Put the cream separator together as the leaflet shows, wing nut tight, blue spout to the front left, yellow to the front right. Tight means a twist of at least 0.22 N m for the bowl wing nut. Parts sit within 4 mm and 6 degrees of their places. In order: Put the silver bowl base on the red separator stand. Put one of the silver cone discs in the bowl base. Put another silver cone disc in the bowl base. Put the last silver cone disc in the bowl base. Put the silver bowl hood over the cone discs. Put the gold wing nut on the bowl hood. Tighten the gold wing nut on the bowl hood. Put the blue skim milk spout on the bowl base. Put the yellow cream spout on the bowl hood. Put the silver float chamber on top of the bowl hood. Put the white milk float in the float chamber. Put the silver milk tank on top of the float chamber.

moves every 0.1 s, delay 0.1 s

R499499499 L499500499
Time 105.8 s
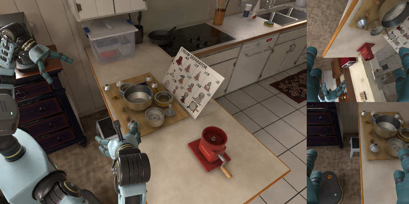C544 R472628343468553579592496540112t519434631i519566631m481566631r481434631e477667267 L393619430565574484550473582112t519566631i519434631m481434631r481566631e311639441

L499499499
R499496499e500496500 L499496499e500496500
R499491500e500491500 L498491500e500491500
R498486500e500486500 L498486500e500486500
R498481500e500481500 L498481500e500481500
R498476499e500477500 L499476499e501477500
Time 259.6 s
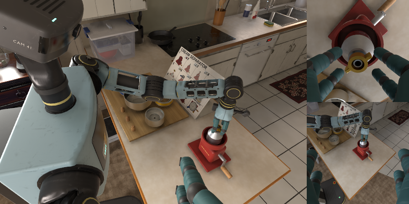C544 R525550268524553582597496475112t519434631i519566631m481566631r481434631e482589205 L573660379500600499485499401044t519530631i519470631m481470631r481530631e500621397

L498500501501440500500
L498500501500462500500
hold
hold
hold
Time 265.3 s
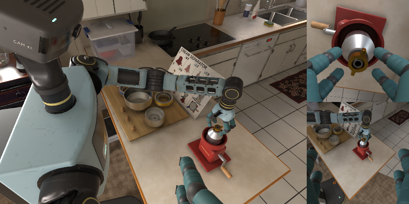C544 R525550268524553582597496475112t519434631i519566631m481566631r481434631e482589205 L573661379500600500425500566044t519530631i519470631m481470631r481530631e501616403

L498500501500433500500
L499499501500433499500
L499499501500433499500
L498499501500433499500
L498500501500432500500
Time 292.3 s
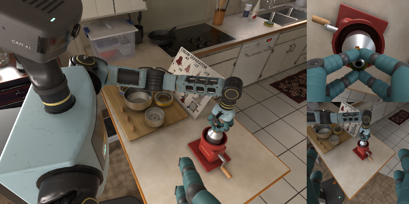C544 R525550268524553582597496475112t519434631i519566631m481566631r481434631e483589205 L573661379501600500430500572000t519508626i519495624m481495625r481507625e501615405

Lt500496498i500510495m500510494r500488494
Lt500495497i500511494m500511493r500487493
L498502501500502501500t500494497i500512493m500512493r500486492
L498502501500512501500i500513493m500513493r500485492
L498502501500523500500t500494497i500514492m500514492r500484491
L498503501500532500500t500493496i500516491m500514491r500482490
L498503501500534500500i500518489m500514491r500479488
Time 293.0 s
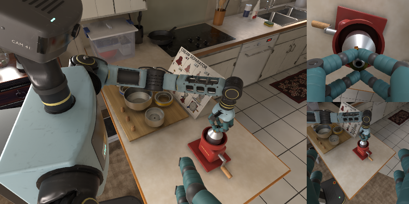C544 R525550268524553582597496475112t519434631i519566631m481566631r481434631e482589205 L573661379500600500441500581000t519506625i519493625m481498624r481510626e501615404

L498504502500527501500t500494497i500520488r500477487
Lt500495497i500523486r500474485
L499505502m500508495r500473484
hold
Li500524486m500507496
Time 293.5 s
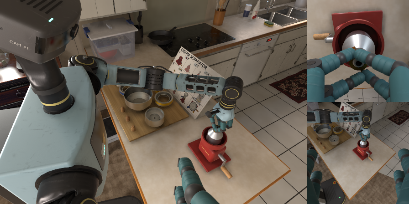C544 R525550268524553582597496475112t519434631i519566631m481566631r481434631e482589205 L573660379500600500464500593000t519502623i519490627m481503621r481513628e501614405

Lt500497499r500474485
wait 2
Lt500498498i500523486m500506496
hold
Lr500475485
Lt500498499r500474485
Lt500497498i500524485m500507495r500473484
Li500525485
L499505502500492500500
L499505502500475500500
L499505502500460500500i500524485e499503499
L498505502500452500500m500508495
L497504501499459500500t500494498i500520487
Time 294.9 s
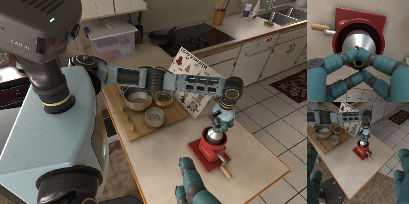C544 R525550268524553582597496475112t519434631i519566631m481566631r481434631e482589205 L573660379500600501438500579000t519505624i519495626m481501621r481509627e501614404

L497503501499474500500t500488496i500523485m500515492r500472483
Lt500509506i500497503m500490508r500501502
Lr500500501
Lt500508505i500499502m500491506r500498500
Lt500505504i500501500m500496503r500496499
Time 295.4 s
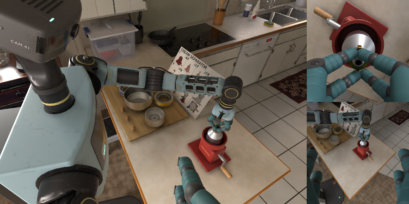C544 R525550268524553582597496475112t519434631i519566631m481566631r481434631e482589205 L573660379500600500418500557000t518506626i519492629m481497625r481510629e501615404

L499504501t500505504m500495503r500497499
L499502501t500509504i500496501m500491504r500502500
L499499501t500516505i500488502m500483505r500511502
Lt500519504i500483502m500480504r500516502
Lt500518503
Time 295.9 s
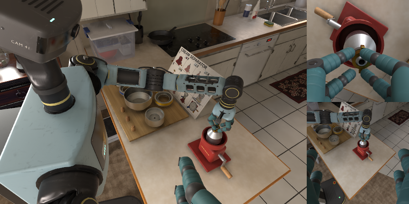C544 R525550268524553582597496475112t519434631i519566631m481566631r481434631e482589205 L573659379500600500418500557011t518513629i519486630m481486630r481515630e501615404

Lt500515503m500491501
Lt501511502r500504500
Lt500504501r500502500
Lt500498499
Lt500496499
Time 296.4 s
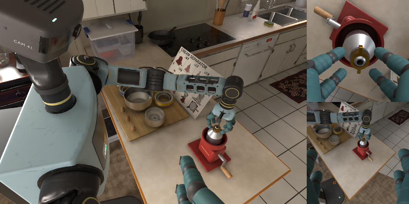C544 R525550268524553582597496475112t519434631i519566631m481566631r481434631e482589205 L573660379500600500418500557040t519530632i519474631m481475631r481526631e501615404

L498499500
Lt500498500
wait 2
L498501501
L498504500
L498505500
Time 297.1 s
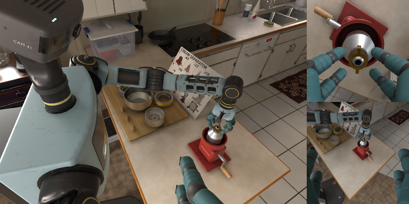C544 R525550268524553582597496475112t519434631i519566631m481566631r481434631e482589205 L573660379500600500418500557036t519526631i519474631m481474631r481526631e501615405

L498505500
L499504501
hold
hold
hold
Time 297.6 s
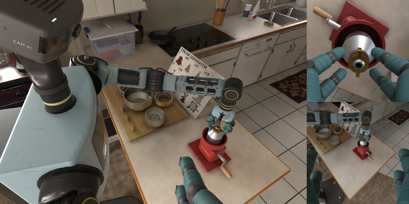C544 R525550268524553582597496475112t519434631i519566631m481566631r481434631e482589205 L573662379500600500418500557036t519526631i519474631m481474631r481526631e501616404

L498499501500501500500t500499500i500501500m500501500r500499500
L498499501500507500500t500488500i500511500m500511500r500488500
L498499501500514500500t500493499i500510498m500511498r500489498
L498500501500513500500t500497500i500503500m500504500r500496500
Lt500496500i500504500m500504500r500496500
